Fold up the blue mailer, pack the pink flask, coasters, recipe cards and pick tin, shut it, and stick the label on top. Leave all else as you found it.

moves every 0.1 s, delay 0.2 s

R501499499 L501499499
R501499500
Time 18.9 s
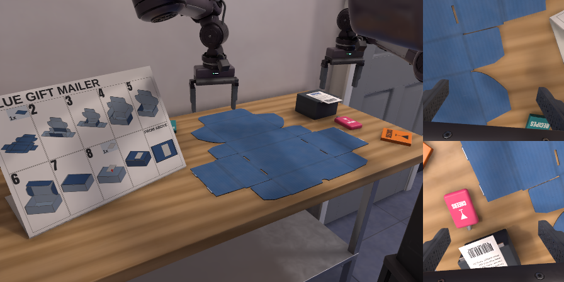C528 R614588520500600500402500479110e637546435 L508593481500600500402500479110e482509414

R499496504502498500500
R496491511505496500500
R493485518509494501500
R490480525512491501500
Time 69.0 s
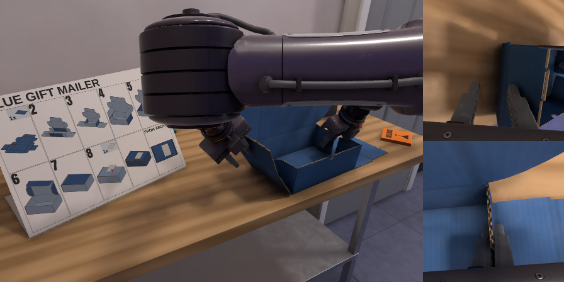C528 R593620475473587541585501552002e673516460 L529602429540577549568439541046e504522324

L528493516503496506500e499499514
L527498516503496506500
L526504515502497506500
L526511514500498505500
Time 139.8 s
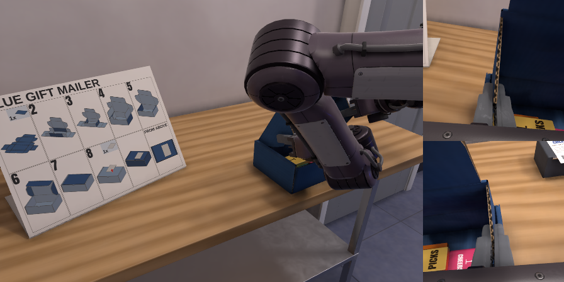C528 R598590465459557572588503547002e656498458 L551595438448531580583497555002e531529352

hold
R501499499500500500500
hold
hold
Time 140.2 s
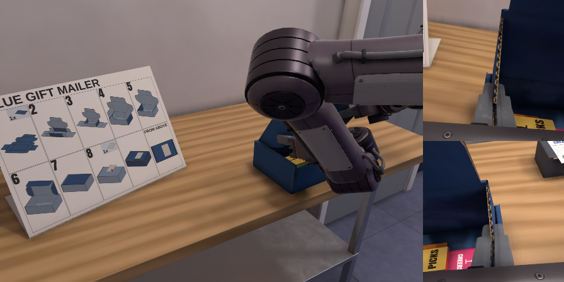C528 R598590465459557571588503548002e656498458 L551595438448531579583498556002e531530351

hold
hold
R501499499500500500523
hold
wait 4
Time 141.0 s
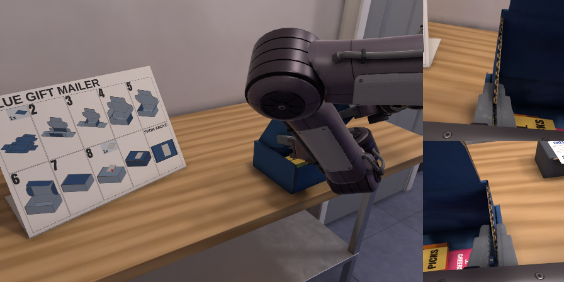C528 R598590465459557571588503548022e656498458 L551595438448531579583498556002e531530351

R507491490499501501500e494487491
R518477474499502502500e482463472
R528467479495508504508e496447468
R533464502487519507500e533444482
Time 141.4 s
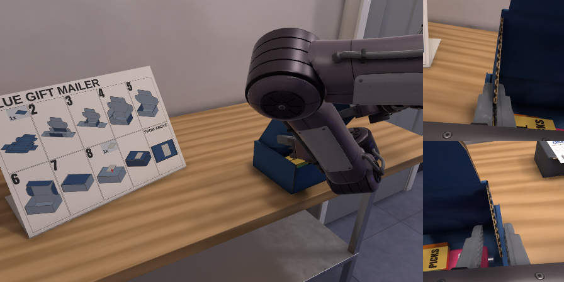C528 R600587462459557571588504547025e652490452 L551595438448531579583497556002e531530351

R528465521480528510519e563456501
R517465529475534513500e572478514
R503465531471537515532e562495516
R491466528469540516500e540504513
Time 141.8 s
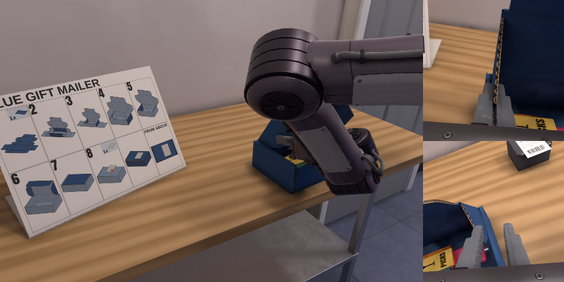C528 R611572464474568568596522515025e674472450 L551595437447530579583498556002e531530352

R480470521470539516524e514508509
R469476512473536514500
R459484501478530512500e473505499
R451492490483523509500e460502492
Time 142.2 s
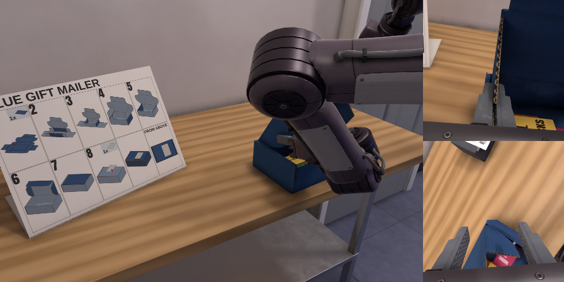C528 R605558475488590542577535447063e683474454 L551595438447531579583498556002e531530352

R448497480488516507500e454505489
R450501470494509504500
R466505468498504502500
R488508472
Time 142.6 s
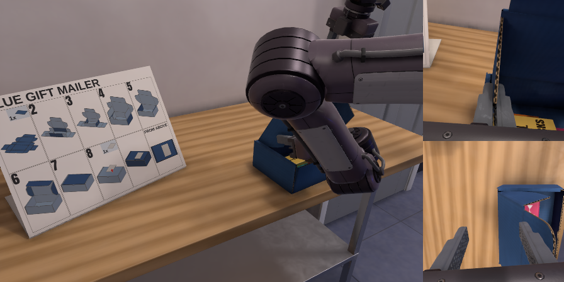C528 R584555470487596523551527418063e664476450 L551595438447531579583498556002e531530352

R504510477500500501503
R512512481
R512515483500499500494
R511520486
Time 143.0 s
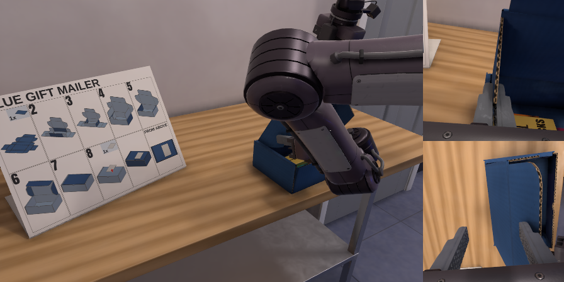C528 R579559458486596523549527417063e662477449 L551595438448530580583497555002e532530352

R509524489499500499488e498508506 L501500499
R508527493e496510505
R504528498500499500495e494512505
R502528501
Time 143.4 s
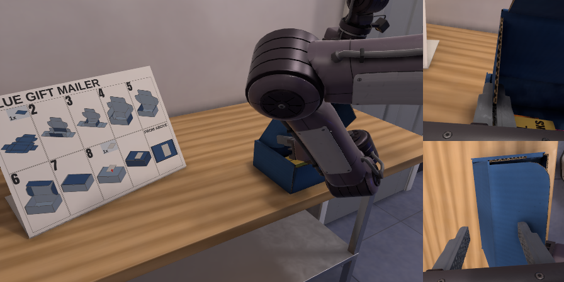C528 R582567453486596522549526417052e662480452 L551596438448529580584497555002e532530352

R499523504500500499494
R498518506500500499500
R499514506
R500510504
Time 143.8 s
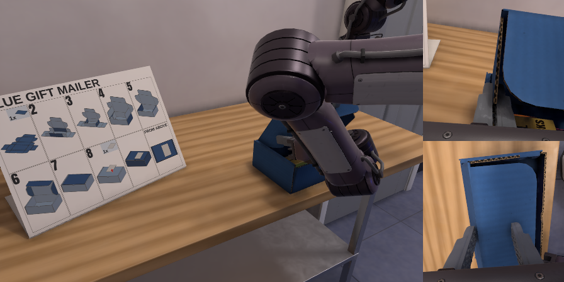C528 R581576453486596523549526417042e659484453 L551596438448530580583497555002e532530352

hold
hold
hold
R503503501500500500497 L502499499500499500526
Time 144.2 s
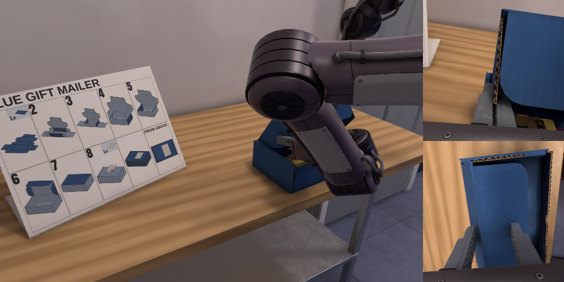C528 R581579455486596522549526417042e658485453 L551596438448530580583497555002e531530352

R503503501500500500509
hold
R503503500
L503499499499500500500
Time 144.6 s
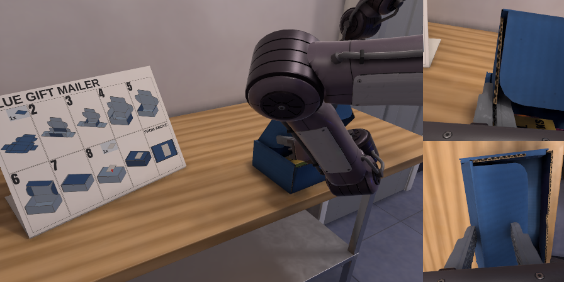C528 R581579455486596522549526417040e659485453 L551596438447530580583497556009e532530352

hold
L508501489499503500500e498506492
L518503470499507498500e495514475
L514502466499507495500e491506460
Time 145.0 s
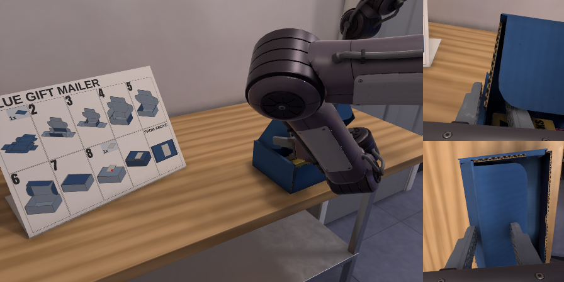C528 R581579454486597522549526417041e659485453 L551595438448530580583497556028e531531351

R502501501 L500499479497504492500e489485452
L490499491494502490500e491475442
L487499494493501489500e497479438
L486500492493501489500
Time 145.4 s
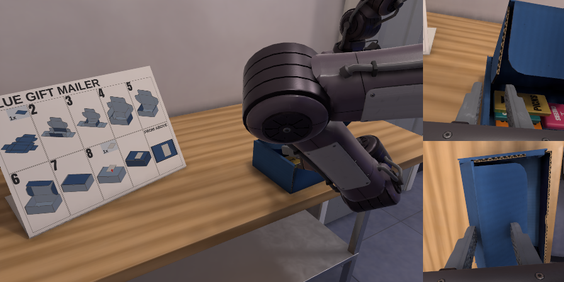C528 R581579454486597522549526417041e659485453 L554596427457538582587492549028e527527330

L484500491493501488500
L482499491492501486500
L482500491490501485500
R502502501501500500497 L481500493488501487489
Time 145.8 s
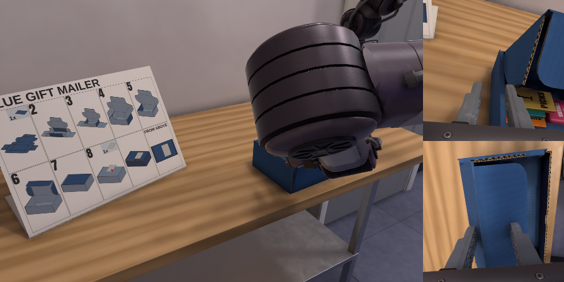C528 R581579454486597522549526417041e659486453 L547596424466553578585481549028e530521309

R504505499503500502496 L479498501483501490500
R506509497505500503508 L477495509478501493480
R507514495507500504500 L475493514474501495500
R509517493509500505506 L473492515472501495480e497469564
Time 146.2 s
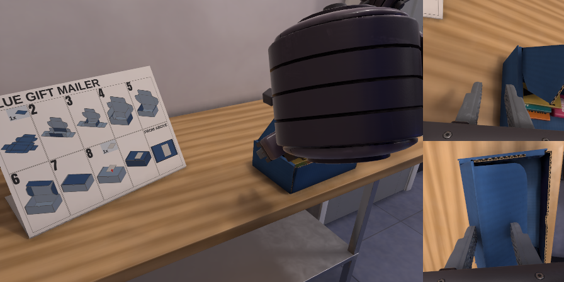C528 R581580453485596525549529418042e659486454 L537595423479572566582476552027e529515312

R509520492510500505509 L477491513476501495500e502474558
R510522491510501505507 L484491509482501496500e505482546
R508521491510500506500 L492494504489501498500
R507520491510500506515
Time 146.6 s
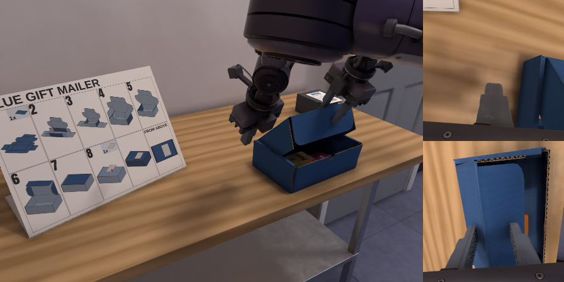C528 R584587450478590537546544422040e656487453 L526591428487592536581489558000e529504334

R507520492508500504500
R506519492505500503500e483510492
R507515492499500499500
R508511490491500494528 L501500501
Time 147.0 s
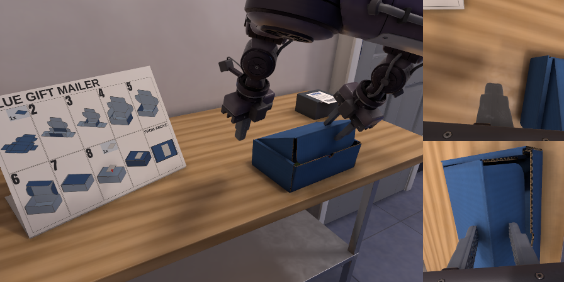C528 R586596446471583549542556429038e648491450 L524590429488595530581492558000e530503337

R508508489485500492500
R508507489483500491513
R507507490482500490500
R506508491482500489504
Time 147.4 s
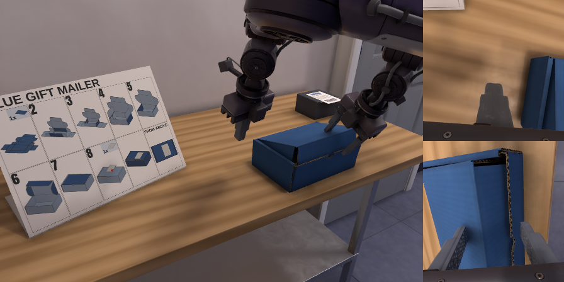C528 R589601442478591536546542422073e652494454 L524591429488595530581492558000e530503337

R505510493483500490500
R504511495485500492500
R503508497490500495500
hold
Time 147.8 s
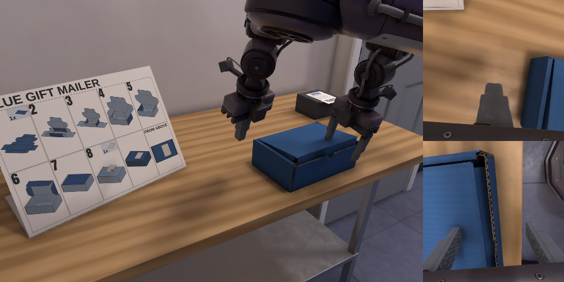C528 R591605439493599512550514415080e654499457 L524591429488595530581492558000e530503337

hold
hold
hold
hold
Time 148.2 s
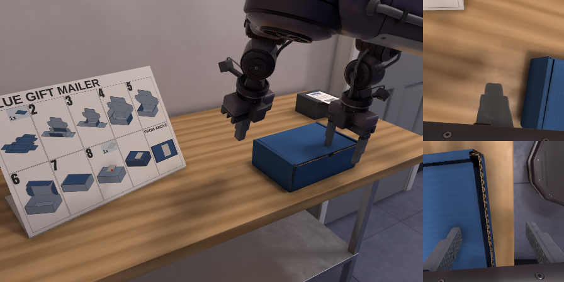C528 R591606438496600506551507414080e654500458 L524591429488595530581492558000e530503337

L502498500
R502499500
hold
hold
R503486503e504490499 L509501506497487498500
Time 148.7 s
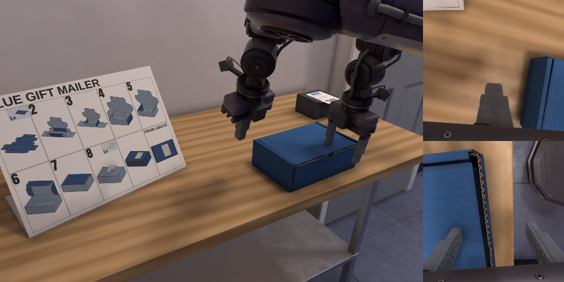C528 R591606438496600506550507414080e655500458 L524590429488595530581492558000e530503337

R505474510501499502493e513482501 L518502512495473496500
R512477528504498507500e530484509 L528503519494462495500
R520486545506496511485 L533505522493456494500
R523491555508495513500 L534504523493454492500e526501558
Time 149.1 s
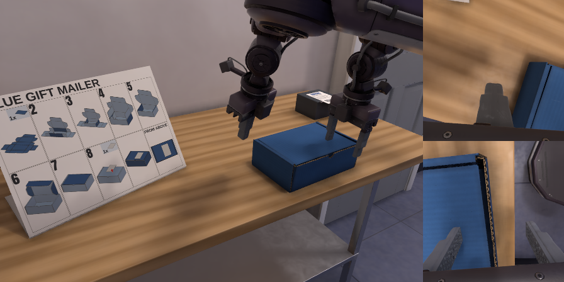C528 R592599442493599508551510415080e662494460 L529591433485597521562492578000e533503350

R523493558508495513482 L533503522495454491500e530494551
R523494559509495514500e566519516 L532503522497454491500e531495543
R524494561509495515492e574532512 L531503521499455491500e526505536
R527495561509495514500e574537504 L526502517500463492500e519507525
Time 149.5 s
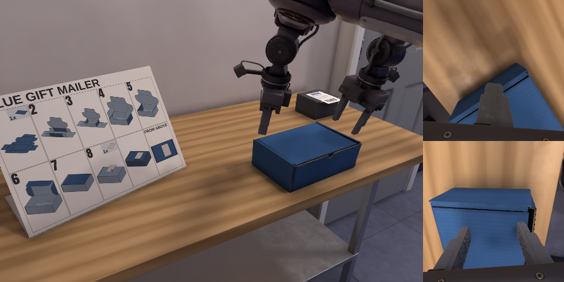C528 R602596466473595517553529421056e689496467 L543593444489599503497497600000e544502372

R527494560509495514493e566533494 L519501512500474494500e513505516
R526493559509495514500e558529488 L509500505500486497500
R524492559510495515496e546527486
R523492559510495515500e533521487
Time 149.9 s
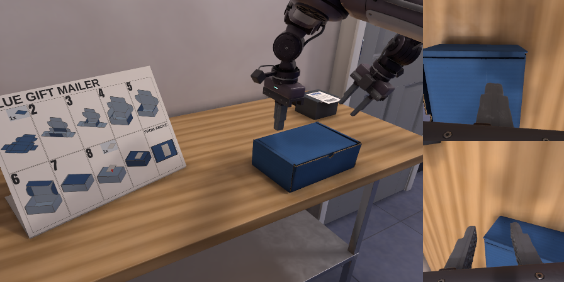C528 R613594494452584526550551430041e719510465 L553594451499600499450501587000e550504379

R523492559509495514500e521513490 L499500498
R524492560509495515500e512510494
R524492560509495515500
R525492557509495514500
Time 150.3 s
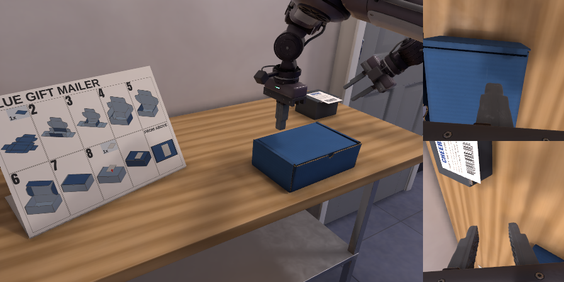C528 R623590521433567532542570442037e731517460 L553595451500600499449501586000e550504379

R523492551508496513503
R517494540507497511500
R511495529505497508500
R505496515503498504500
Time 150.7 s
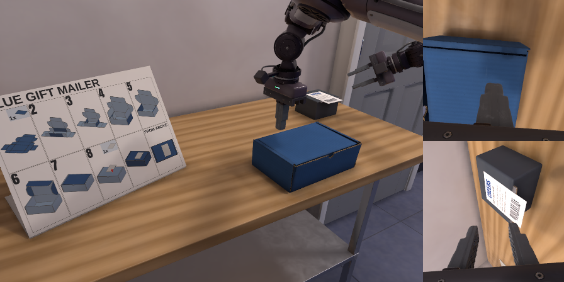C528 R634588546419548534529583453037e728522462 L553594452500600499449501586000e549504379

R501498503501500502495
hold
hold
R500498498500500500505
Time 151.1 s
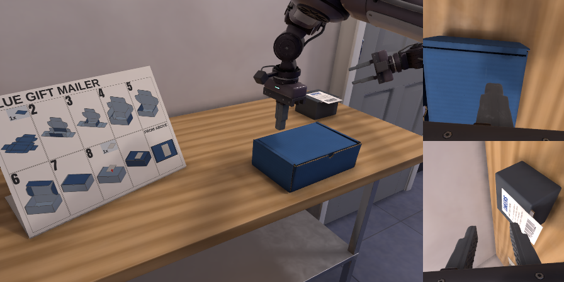C528 R636587552415542533525587457040e726524463 L553595451500600499449501586000e549504379

hold
hold
hold
hold
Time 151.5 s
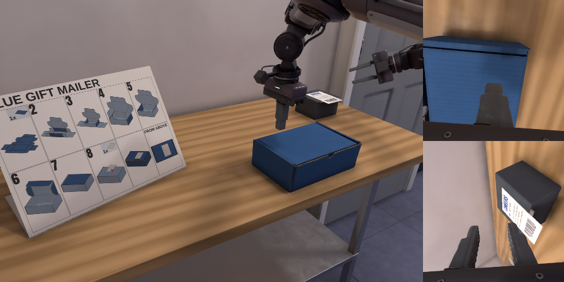C528 R636587552415542533525587457035e726524463 L553594451500600499449501586000e549504379

hold
hold
R499498497 L499500497
R498497497 L499500496
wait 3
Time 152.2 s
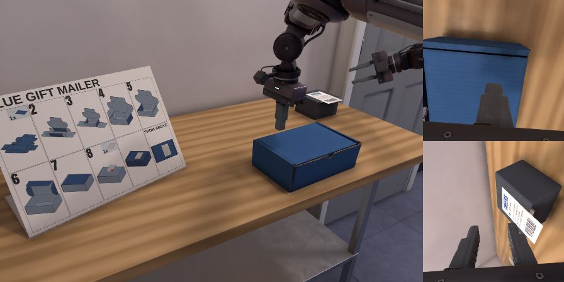C528 R635586551415542534525587457035e726524463 L553595451500600499449501586000e549504379

R498505493503500501500
R495512488505501502500
R492518484507501504500
R489520481508500505500
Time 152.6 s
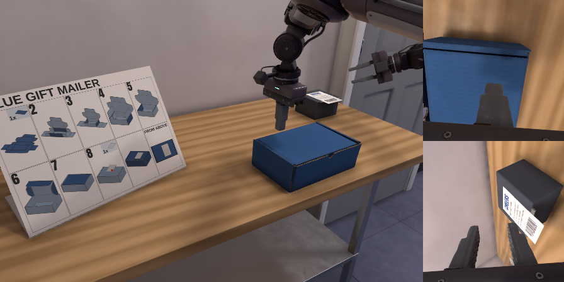C528 R635589550415540535525588459035e727525463 L553595451500600499449501586000e549504379

R489523479508500505500e490517503
R490522480509501505503e487517504
R490520482508501504500e486519504
R489518486507501504494
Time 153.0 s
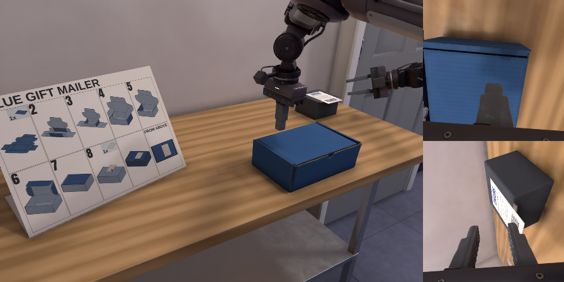C528 R630598542413529539518594469035e725532463 L553595451500600499449501586000e549504379

R486512494
R483507502502500501489
R482503506
R485503505
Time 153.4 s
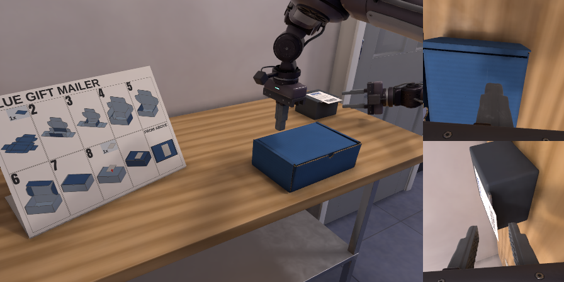C528 R625605538412522542513596477030e719538464 L553595451500600499449501586000e549504379

R491500503
hold
hold
R501498498500500500476
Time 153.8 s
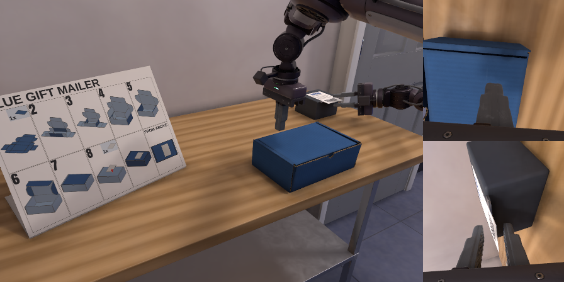C528 R619607541412522542513597478024e714540465 L553595451500600499449501586000e549504379

hold
hold
hold
hold
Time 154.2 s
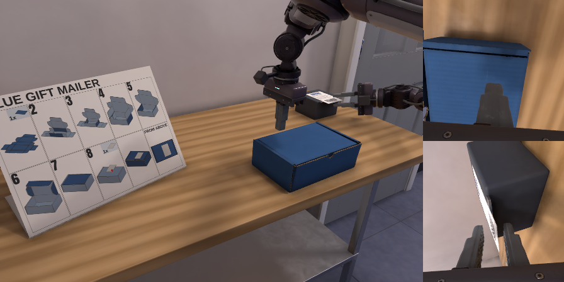C528 R620607541412522542513597477024e715540465 L553595451500600499449501586000e549504379

hold
R500503498
R500498498
R500491499
